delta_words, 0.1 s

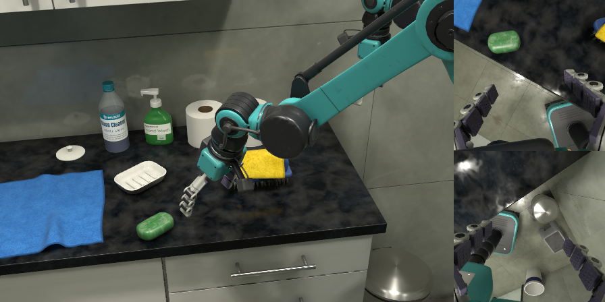R 349 675 1318, 0 100 0, 61 0 79, 116. L -62 722 955, -27 92 28, 68 -2 74, 111. Camera 845, -1 54 84, 100 3 0

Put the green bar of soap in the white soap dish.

R right 0 tipaway 0 L left 70 down 13 away 32 tipaway 6 cw 1 tipleft 7 close 3
